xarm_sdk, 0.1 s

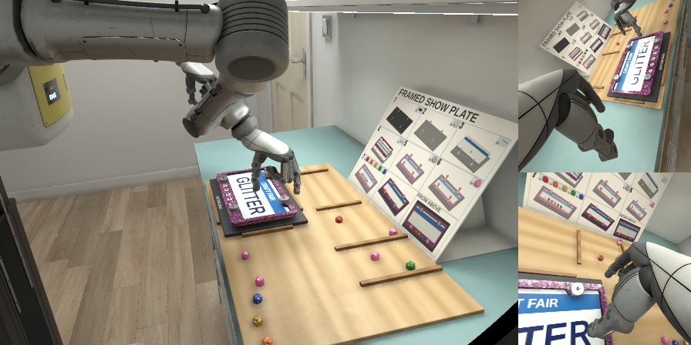R 559 -19 96, -2 1 -100, 87 -49 -2, 55, tips 11 2 134, 16 99 136, 6 47 80, -11 44 72. L 431 386 212, 0 0 -100, -71 71 0, 18, tips 16 -27 122, 17 -75 124, 7 -47 80, -11 -43 72. Base. Camera 364 -862 500, 17 91 -39, 98 -21 -7
right.set_servo_cartesian([558.6, -19.2, 95.6, -178.7, -0.2, 60.7])
right.set_gripper_position(447)
right.move_thumb(10.6, 2.0, 134.1)
right.move_index(16.3, 98.7, 136.4)
right.move_middle(6.3, 46.8, 80.3)
right.move_ring(-10.6, 43.8, 71.6)
left.set_servo_cartesian([430.7, 386.2, 211.6, 179.8, -0.1, -134.9])
left.set_gripper_position(149)
left.move_thumb(15.7, -26.5, 122.1)
left.move_index(17.4, -74.7, 124.0)
left.move_middle(6.5, -47.0, 80.3)
left.move_ring(-10.7, -43.1, 71.6)
base.move(0.0, 0.0, 0.0)

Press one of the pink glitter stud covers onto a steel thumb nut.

right.set_servo_cartesian([538.6, -44.0, 89.8, -178.7, -0.2, 69.2])
right.set_gripper_position(363)
right.move_thumb(12.6, 12.0, 129.1)
right.move_index(16.3, 94.7, 135.4)
right.move_middle(6.4, 46.5, 80.6)
right.move_ring(-10.6, 43.8, 71.7)
left.set_servo_cartesian([430.8, 386.3, 211.5, 179.8, -0.1, -134.8])
left.set_gripper_position(147)
left.move_thumb(15.4, -26.7, 122.0)
left.move_index(16.6, -74.4, 123.5)
left.move_middle(6.5, -47.1, 81.0)
left.move_ring(-10.7, -43.1, 71.7)
base.move(-0.1, -0.1, 0.0)
